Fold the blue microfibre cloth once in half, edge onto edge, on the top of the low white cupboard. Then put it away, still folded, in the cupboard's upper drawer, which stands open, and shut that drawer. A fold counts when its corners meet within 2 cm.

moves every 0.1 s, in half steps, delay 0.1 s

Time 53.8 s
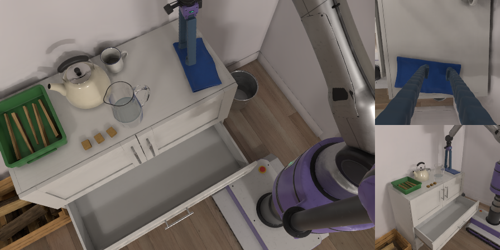C569 R500780446500600500465500594065e549597386

R547494523500498500500
R547496523
R547498523500496500500
R545496524
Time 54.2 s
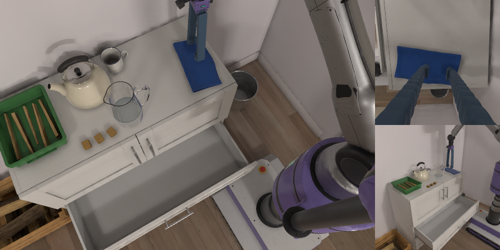C569 R510779451499600500464500593065e555596390

R547496523501498497500
R546498521501498497500
R544502520501496497500
R541504518
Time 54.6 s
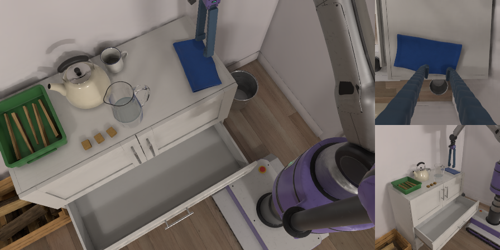C569 R518779455499600500462500593065e559595392

R537512518500498500500
R533520517
R526528515
R511532507
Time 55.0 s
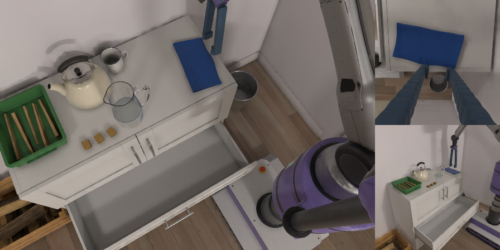C569 R527784460499600499461501592065e564598398

R495522497
R484510490
R482498491
R485496492
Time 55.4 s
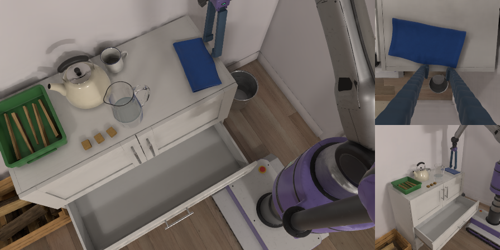C569 R526788460500600499461501592065e562600399

hold
hold
hold
R497496499
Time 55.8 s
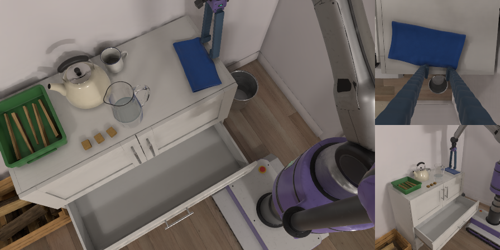C569 R524788459500600500461500592065e561601398

R494496495
R492496494
R492496494
R492496494
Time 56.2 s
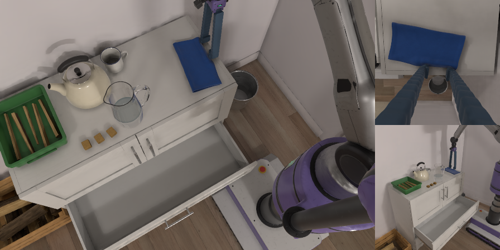C569 R523788458500600500461500592065e560601397

R492496496
R497496497
hold
hold
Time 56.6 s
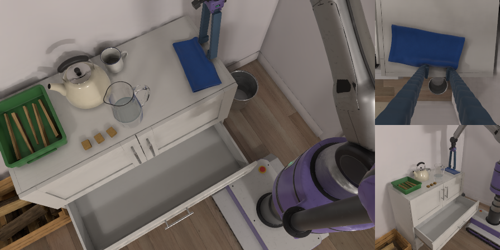C569 R521788458500600500461500592065e559601397

hold
R497490497
R494486494
R489484493
R485488492
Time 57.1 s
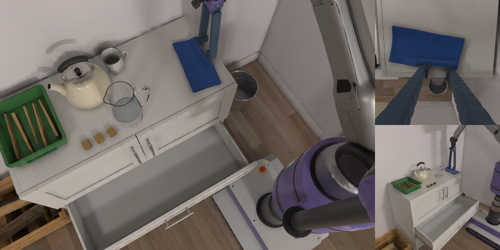C569 R521787457500600500461500592065e559600396

R479492492
R476496491
R474496489
R471496488
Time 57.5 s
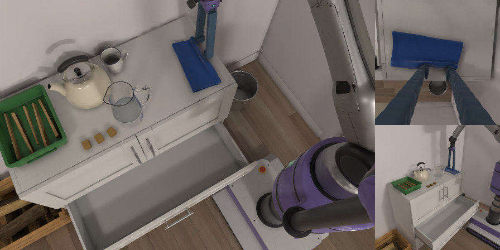C569 R516786456500600500461500592065e556600394

R470496486
R471496488
R476496489
R480496490500500500500
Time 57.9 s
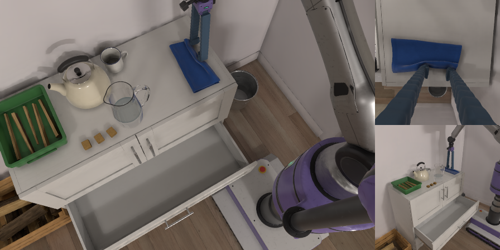C569 R509785453500600500461500592065e552601393

R489496493
hold
hold
hold
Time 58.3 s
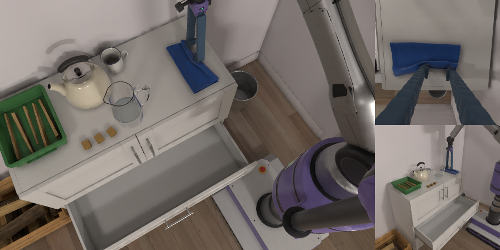C569 R507785452500600500461500592065e551601392

hold
hold
R509498501
R518498505
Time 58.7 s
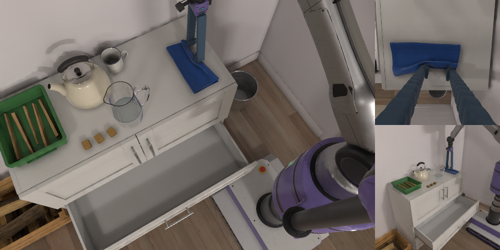C569 R508786453500600500461500592065e551601392

R523496507
R526492509
R525484505
R521472502
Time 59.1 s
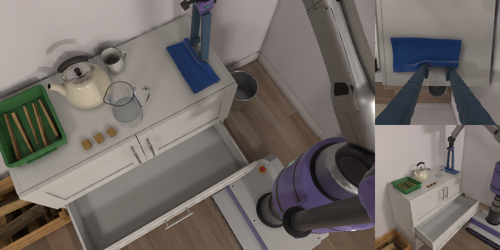C569 R512785454500600500461500592065e554600393

R517462501
R513458500
R503460497
R495466491
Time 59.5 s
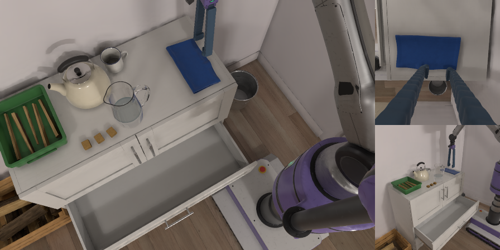C569 R515777455500600500461500592065e558594390

R484470484
R475470481
R469476476
R469482474
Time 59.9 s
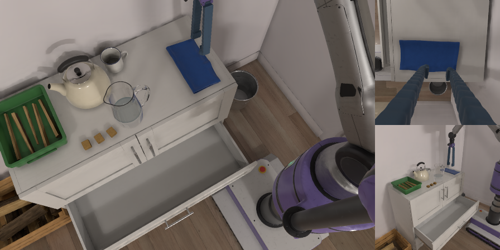C569 R511771452500600500461500592065e557592387

R475488481
R481490487
R489492493
hold
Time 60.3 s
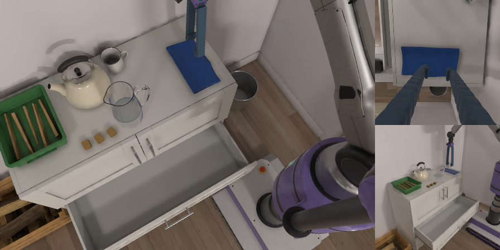C569 R506770448500600500461500592065e554591384

hold
hold
R500498500500504500528
R500498500500508500500
